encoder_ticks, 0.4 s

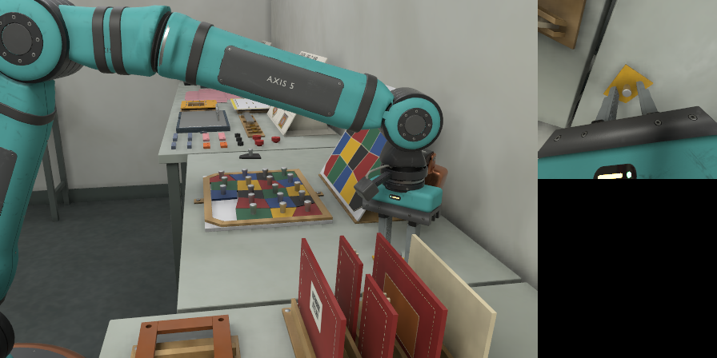R joints -7 19 88 0 72 -53, 830 97 22, 0 0 -100, -86 50 0, 32. Camera 744 -624 383, -16 94 -31, 99 17 -1
1967,2261,3055,2049,2871,1449,32

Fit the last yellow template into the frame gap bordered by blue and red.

1967,2261,3056,2049,2870,1449,5
